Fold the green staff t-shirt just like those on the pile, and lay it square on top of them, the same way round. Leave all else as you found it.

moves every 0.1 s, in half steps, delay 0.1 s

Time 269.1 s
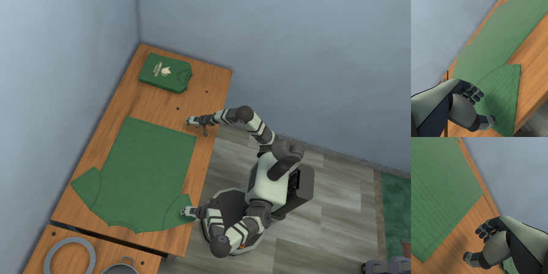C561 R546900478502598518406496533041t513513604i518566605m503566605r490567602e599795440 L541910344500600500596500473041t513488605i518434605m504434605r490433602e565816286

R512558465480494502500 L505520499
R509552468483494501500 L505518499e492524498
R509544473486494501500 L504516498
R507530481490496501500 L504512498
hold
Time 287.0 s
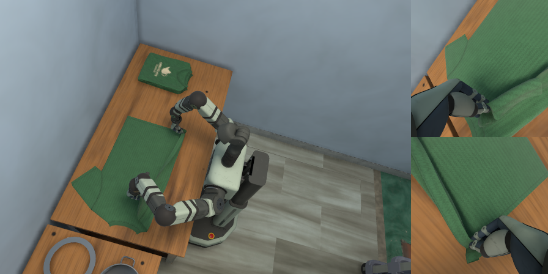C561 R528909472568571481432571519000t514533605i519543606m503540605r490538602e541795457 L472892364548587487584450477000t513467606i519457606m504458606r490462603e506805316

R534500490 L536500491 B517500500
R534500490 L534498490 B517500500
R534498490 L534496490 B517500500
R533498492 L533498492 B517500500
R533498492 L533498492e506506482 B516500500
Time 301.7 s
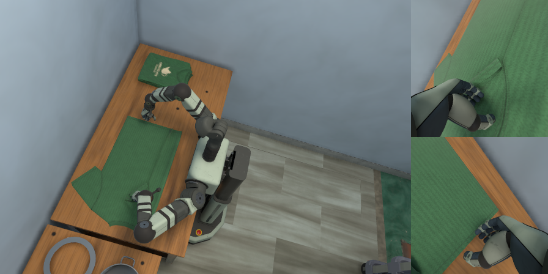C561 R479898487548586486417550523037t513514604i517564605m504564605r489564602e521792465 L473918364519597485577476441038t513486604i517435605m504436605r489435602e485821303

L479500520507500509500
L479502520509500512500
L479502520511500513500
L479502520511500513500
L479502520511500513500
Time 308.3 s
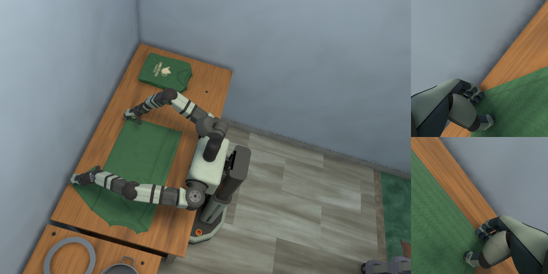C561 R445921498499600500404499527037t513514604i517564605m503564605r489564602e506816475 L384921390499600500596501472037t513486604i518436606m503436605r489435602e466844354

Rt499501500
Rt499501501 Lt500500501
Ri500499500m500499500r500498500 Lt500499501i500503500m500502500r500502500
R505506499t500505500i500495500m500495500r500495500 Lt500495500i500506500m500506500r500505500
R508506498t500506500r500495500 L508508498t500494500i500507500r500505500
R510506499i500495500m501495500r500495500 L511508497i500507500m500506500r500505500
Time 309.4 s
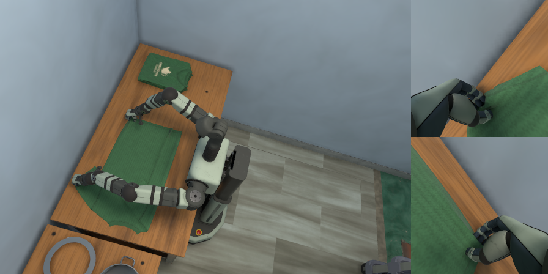C561 R447921497500600500404500527019t513522605i517554605m503554605r489554602e507815475 L386921390499600501596501472016t512477605i518449606m503448605r489446602e466842351

R511506497t500505500i500495500m500495500r500495500 L512506495i500505500m500504500r500505500
R508506498t500505500i500495500m500495500r500495500 L512508495t500495500i500506500m500505500r500505500
R508506498t500505500i500495500m500495500r500495500 L511508497t500494500i500506499m500505500r500506500
R510506499t500506500i500494500m500495500r500494500 L509508496t500494500i500506499m500505500r500506500
R508506498t500506500i500494500m500495500r500494500 L508508498t500494500i500505498m500505500r500506500
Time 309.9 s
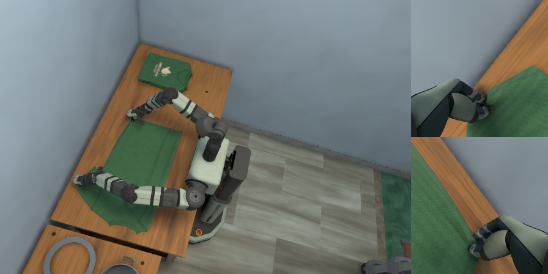C561 R448921497500600500404499527006t513529605i517547606m503546605r489546602e507814475 L388921389499600501596501472002t512470605i518457606m503455605r489454602e466840349

Rt500506500i500493499m500494500r500494500 Lt500493500i500503499m500506500r500506500
Rt500508499i500492497m500494499r500495500 Lt501495498m500502499r500505500
Rt501511497m501496498 L505508496t503479491i498512495m501506496
Rt503528488i498483493m501491495 Lt505464480i497521489m502511493
Rt505541476i497475487m502487492 Lt507456471i496527484m502514492
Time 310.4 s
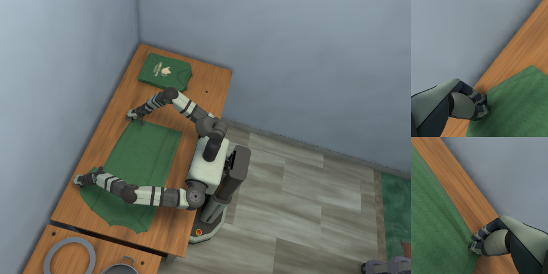C561 R449921497499600500404499527001t513531606i518545606m503544606r489538603e507814475 L389921389499600501596501472000t512468605i519458606m503458605r489462603e466840349

R504506500t506544471i496472484m502485491
hold
hold
hold
hold
hold
Ri496472484m503485492 L504506498
hold
Rt507544471
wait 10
Li496525485
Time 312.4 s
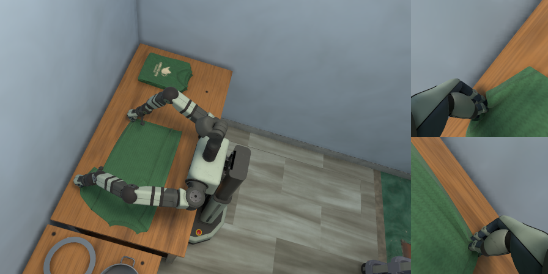C561 R449921497499600500404499527000t513531606i518543606m502542606r489538603e507814475 L389921389499600501596501472000t510465604i518459605m502458606r489462603e466840348

hold
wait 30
R505502499501500503500 L504498498500498504500
R505496499502500508500 L504490498499498509500
R505492499503500514500 L507480497502498513500
R508486498504500516500 L508470498504500516500
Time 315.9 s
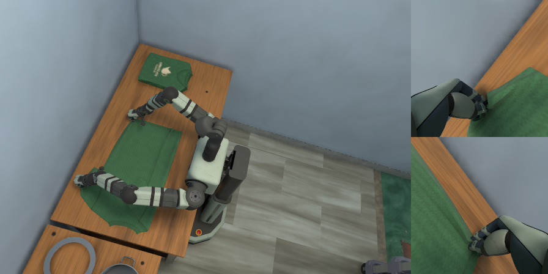C561 R449920497495600501404495527000t513531606i518543606m502542606r489538603e508813475 L389920389495600500596505473000t509464604i518460605m502457606r489462603e466839347

R511482497506500517500 L513466498508500518500
R511480497507500520500 L514464497507500520500
R512480495506500522500 L514464497506500522500
R515482495506500522500 L516464496506500522500
R516484496507500523500 L521464496507500523500
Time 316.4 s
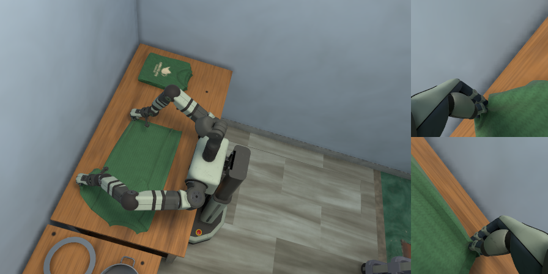C561 R451916496478597506406477526000t513531606i518543606m502542606r489538603e510811477 L391911389477597505594523474000t509464604i518460605m502457606r489462603e467831338

R519484495508500526500 L524462495507500523500
R520484493506498525500 L524464495506502525500
R522484494506498525500 L526464495508502526500
R525486494506500525500 L529466494508500526500t510460473
R526490492506500525500 L532468493507500523500e508496470
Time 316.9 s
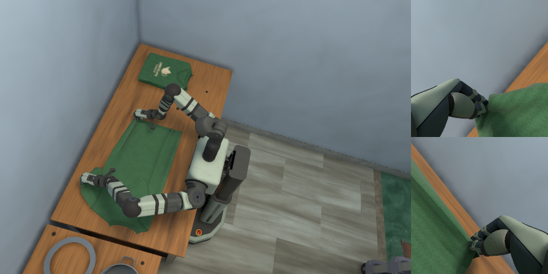C561 R455911495457589512414455524000t513532606i518544606m502542606r489538603e511812480 L396901388456589512586545476000t509464604i518460605m502457606r489462603e470826329

R523492493507500523500 L530472492507500520500m503516491
R522492494507500520500e464566486 L528476491507500520500
R522504490503500514500e495570536 L525480494506500517500
R518506492503500511500e551566614 L522484494503500514500
R517504494502498513500e591568652 L520484498502500513500
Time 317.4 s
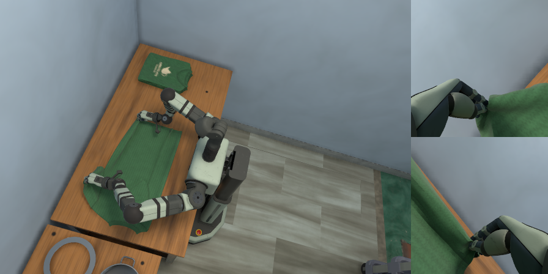C561 R460910492443581516422441522000t513532606i518544606m502542606r489538603e506825482 L402895386441579516577561479000t509464604i518460605m502457606r489462603e473824323

R514496497501496514500e609576634 L521486501503500511500
R514500485501496514500e613594611 L524488495503500514500
R514494488503498518500e615606585 L524486491505500515500e497496512
R516490496505498519500e598598554 L524486491505500515500e495486536
R516490500506498517500t506545471e573574530 L523488493503500514500e493482551
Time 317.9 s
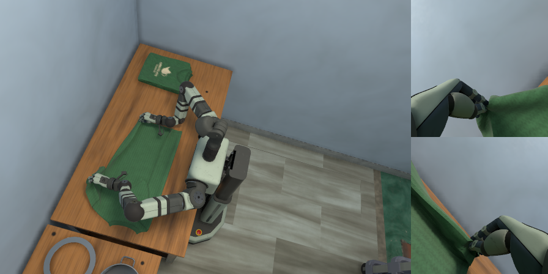C561 R463909492433572518431431521000t513532606i518544606m502542606r489538603e533847513 L408891385433571518569570481000t509464604i518460605m502457606r489462603e473822324

R511494502506498510500e539544512 L515490495503500511500e493488540
R504498500e514518504 Le495500516
R500498496501500503500
hold
R501498498t506545470
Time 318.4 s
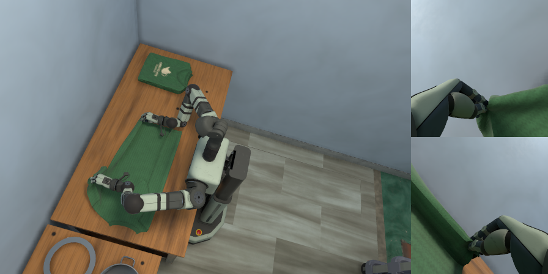C561 R465908492429567520435426518000t513531606i518544606m502542606r489538603e543857517 L410889384428567520565574482000t509464604i518460605m502457606r489462603e472819331

hold
hold
hold
hold
hold
hold
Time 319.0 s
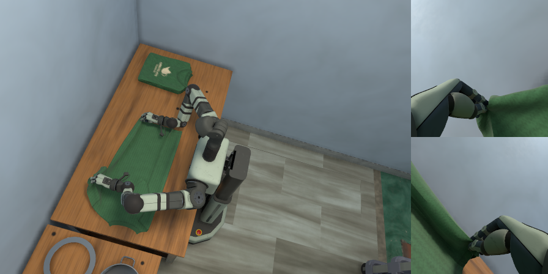C561 R465908492429567520435426518000t513531606i518544606m502542606r489538603e543857517 L410889384428567520565574482000t509464604i518460605m502457606r489462603e472819331

hold
hold
hold
hold
hold
hold
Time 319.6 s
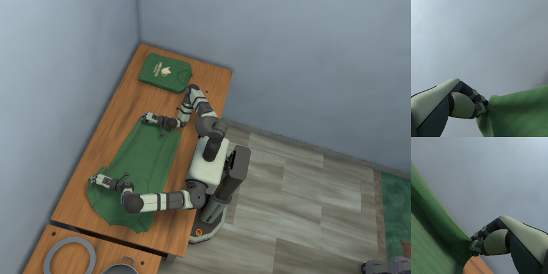C561 R465908492429567520435426518000t513531606i518543606m502542606r489538603e543857517 L410889384428567520565574482000t509464604i518460605m502457606r489462603e472819331

hold
hold
hold
hold
hold
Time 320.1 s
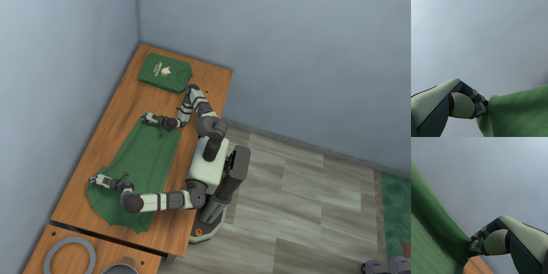C561 R465908492429567520435426518000t512531606i518543606m502542606r489538603e543857517 L410889384428567520565574482000t509464604i518460605m502457606r489462603e472819331

Rm503485491
hold
hold
hold
hold
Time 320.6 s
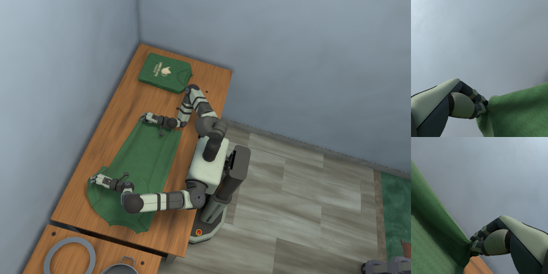C561 R465908492429567520435426518000t511532605i519543606m502542606r489538603e543857517 L410889384428567520565574482000t509464604i518460605m502457606r489462603e472819331

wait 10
R501498498
R498498499 B499500500
R496498500 B497500500
R495498501 B496500500
R495498501 B495500500
R490498501 L504498498 B493500500
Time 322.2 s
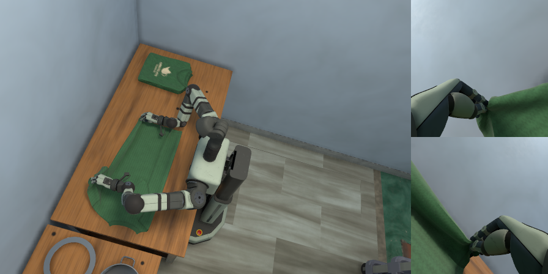C561 R464908492429567520435426518000t511532605i519543606m502542606r489538603e543857517 L411889384428567520565574482000t509464604i518460605m502457606r489462603e473819331

R487498502 B492500500
R486498503 B491500500
R484498504 B490500500
R479498504 B489500500
R478498506 B488500500
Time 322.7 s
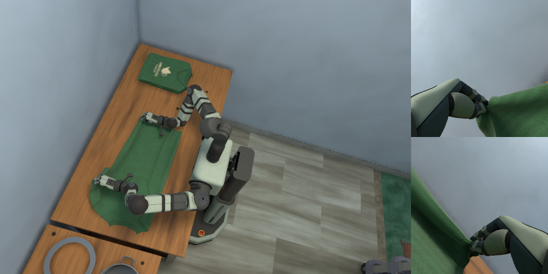C561 R464908492429567520435426518000t511532605i519543606m502542606r489538603e546855515 L416889383428567520565574482000t509464604i518460605m502457606r489462603e477819330

R477500507 B487500500
R478498506 B486500500
R475498506 B486500499
R473498507 B485500499
R470498508 B484500500
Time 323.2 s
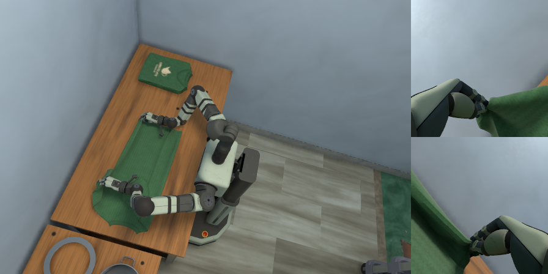C561 R464908493429567520435426518000t511532605i519543606m502542606r489538603e550853512 L422889381428567520565574482000t509464604i518461605m502457606r489462603e484819328

R470498508 B483500500
R471498506 B483500500
R470498508 B483500500
R470498508 B483500500
R469498509 B483500500
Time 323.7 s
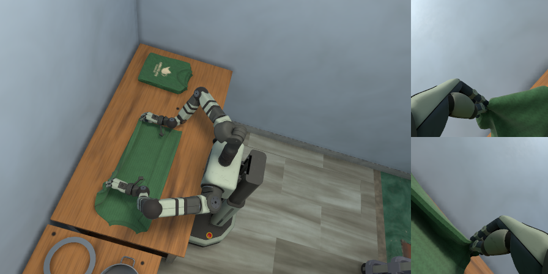C561 R464908493429567520435426518000t511532605i519543606m502542606r489538603e555851508 L431889379428567520565574482000t509464604i518461605m502457606r489462603e492819326

R469498509 B483500500
R470498508 B482500500
R471498506 B483500499
R470498508 B483500500
R470498508 B484500500
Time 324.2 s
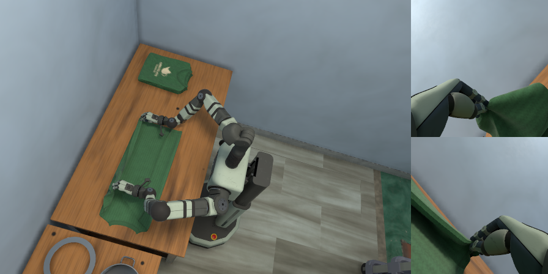C561 R465908493429567520435426518000t511532605i519543606m502542606r489538603e560851504 L440889376428567520565574482000t509464604i518461605m502457606r489462603e501819324

R470500508 B484500500
R473498507 B485500499
R475498506 B485500500
R475496506 B486500500
R477496507 B487500500
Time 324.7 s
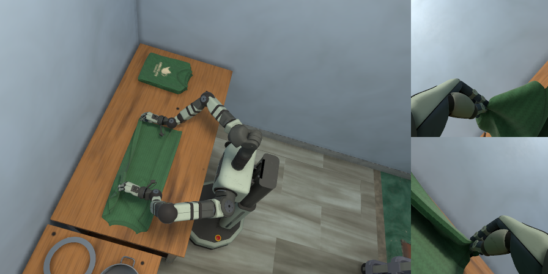C561 R464908493429567520435426518000t511532605i519543606m502542606r489538603e564851499 L448889374429567520565574482000t509464604i518461605m502457606r489462603e509819322

R478498506e491512492 B488500500
R481500505 B488500500
R484500504 B489500500
R486496503 B491500500
R487498502 B492500500
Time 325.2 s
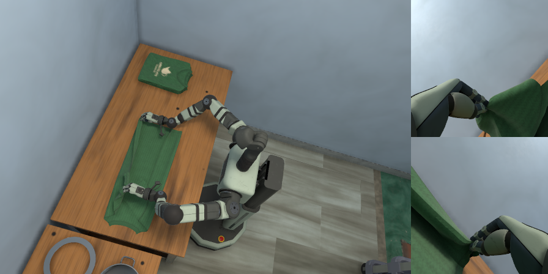C561 R465908493429568520435426519000t511532605i519543606m502542606r489538603e568853496 L454889373429567520565574482000t509464604i518461605m502457606r489462603e515819320

R487500502 B493500500
R492498502 B495500500
R496496502 B496500500
R497498501
hold
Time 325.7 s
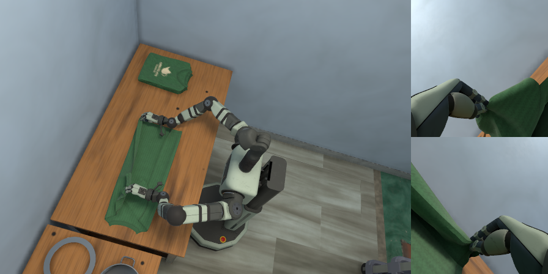C561 R465908493429568520435426519000t511532605i519543606m502542606r489538603e570853494 L456889372429567520565574482000t509464604i518461605m502457606r489462603e518819319

R500498500
hold
hold
hold
hold
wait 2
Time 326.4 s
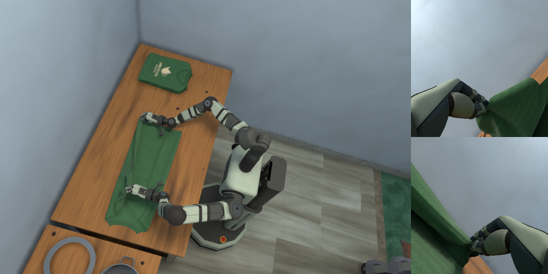C561 R464908493429568520435426519000t511532605i519543606m502542606r489538603e570853493 L456889372429567520565574482000t509464604i518461605m502456606r489462603e519819319

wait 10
R507498497 L506508494
R515498495 L510516492499500497500
R520498493 L513522489
R521498492499500497500 L516524489499500497500
R523500493 L517528487499500497500
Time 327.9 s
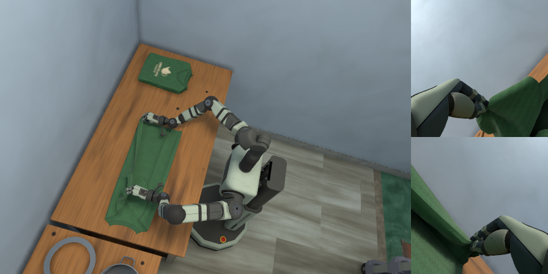C561 R467908492429568520435426519000t511532605i519543606m502542606r489538603e571853494 L458892371429568520566573482000t509464604i518461605m502456606r489462603e518820321

R524500491 L518530485499500497500
R526500492 L521532484499500497500
R527500490499500497500 L524532487499500497500
R527504490 L526532488499500497500
R527504490 L529530487498500496500
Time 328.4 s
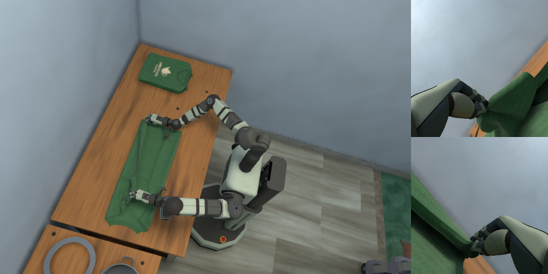C561 R473909490430569520434428519000t510532605i519543606m502542606r489538603e574851496 L462901368432570519568571481000t509464604i518461605m502456606r489462603e516823331

R526506492 L530528485498498496500
R523506493498500499500 L530526485499498497500e501530577
R523506493499498497500 L528522489499500497500e510534592
R520506493 L527518490e517530589
R517506494 L525516489498500499500
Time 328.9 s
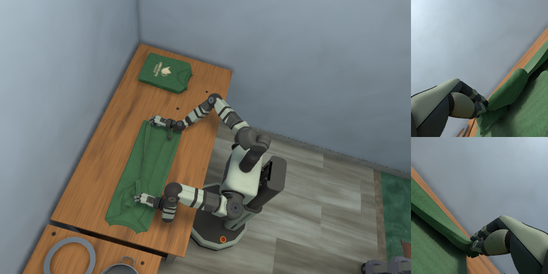C561 R479911488431570519432429519000t510532605i519543606m502542606r489538603e576851498 L469908365435573519571568480000t509464604i518461605m502456606r489462603e516831351

R515504495 L521512489
R510500494 L514506492
L508502495500498500500
hold
L503498495
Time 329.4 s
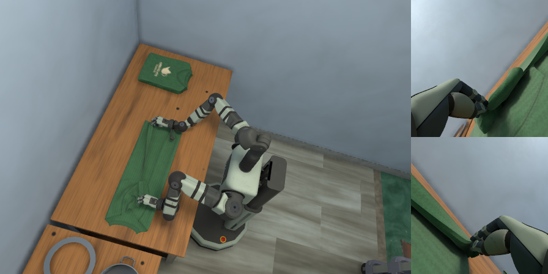C561 R482912487431570519432429519000t511532605i519543606m502542606r489538603e577851498 L473911364435574518571567480000t509464604i518461605m502456606r489462603e520836364

hold
hold
L505498496
L504498493
hold
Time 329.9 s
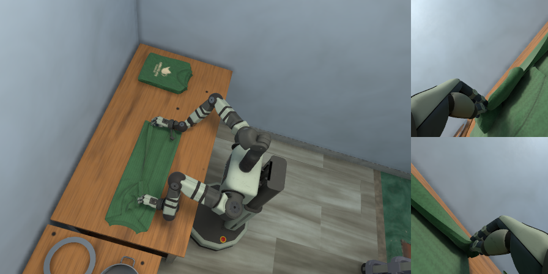C561 R481912487431570519432429519000t510532605i519543606m502542606r489538603e577851498 L473911364435574518571567480000t509464604i518461605m502456606r489462603e520836364

L505500496
hold
hold
hold
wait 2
Le495484488
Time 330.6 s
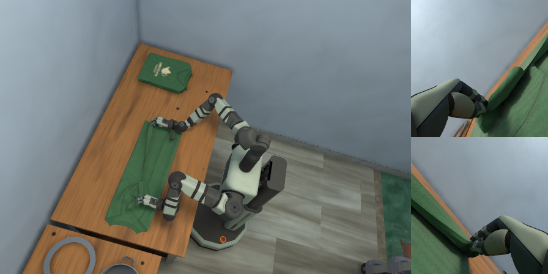C561 R481912487431570519432429519000t510532605i519542606m502542606r489538603e577851498 L473911363435574518571567480000t509464604i518461605m502456606r489462603e520836365

Le496474484
Le498470485
Le499472486
Le500468484
Rt509544471 Le501460482
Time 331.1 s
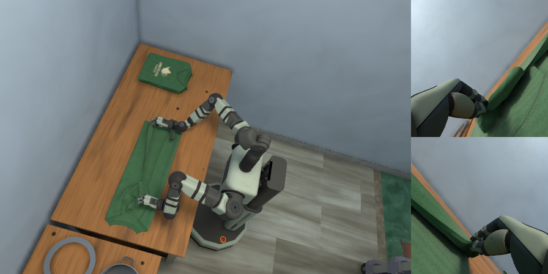C561 R481912487431570519432429519000t510532605i519542606m502542606r489538603e577851498 L473911363435574518571567480000t509464604i518461605m502456606r489462603e520833364

Rt507539477i497478488m502489493r500503500 L505498496t509466479i497519489m502512493r500497500e501454479
R505498499t504517492i499498498m501504498r499513502 L507498497t506488494i499499499m501498498r499488501e502454485
R508496498t502491499i499516500m501514500r498523501 L509496496t504515501i500481501m500485499r498477501e501474494
R509496496t502482499i499518500m500517499r500519500 L510498494t504523501i500479501m499483499r500481500e501494505
R510496494t501477500i499520499m500517499 L513496494t505526501i499477499m500484499e503500511
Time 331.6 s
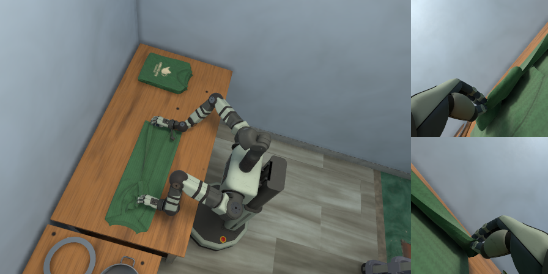C561 R482912487431570519432429519007t512531604i518551606m503552606r488554604e577851499 L474911363435574518571567480007t511468604i518450605m503447606r488446604e521828363

R516496493t500486500i500511499r502507499 L516496493500500500500t501514500i499488500m500491500r502493499e507502520
R520492493t500495500i500504500m500504500r501505499 L518494492t500504500i500496500m500497500r501495499e509502524
R525492494 L524492491e513502524
R528488491t500501500i500499500 L528488489e515498525
R530486488 L531486491e516494524
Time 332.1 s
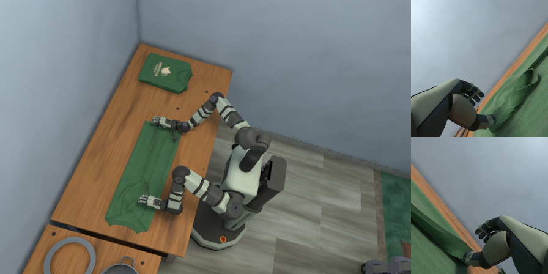C561 R487911486431570519432429519039t513513604i517565606m504564605r490565602e579850500 L478910362435574518571567480039t513487605i518435605m503436606r490435602e524828369

R525486489499500495500 L526486492499500497500e514488515
R516488493497500489500 L516486493498500492500e512474507
R508486495496500484500 L509486493498500485500
R507486497495500481500 L507484497495500481500
R508484495494500478500 L508484498494500478500
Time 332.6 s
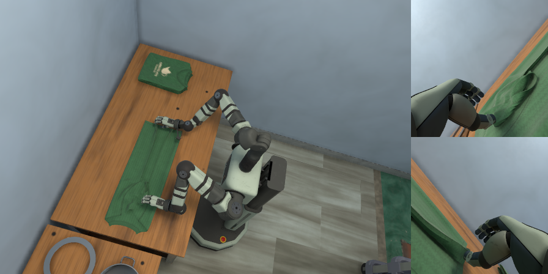C561 R491908485438576517426436520037t513514604i517564605m504564605r490565602e584846503 L483907361441579516576561479038t513486605i518435605m503436606r490435602e529824374

R510484494492500474500e527470509 L508484495494500475500e492408407
R508480495492500474500e522470506 L508484495494500475500e493390356
R508480495493500473500e509468501 L503478499496502475500e515400374
R508480495494500471500e497466493 L499476502495500474500e536428440
R509482501492502470500 L495478501493500473500
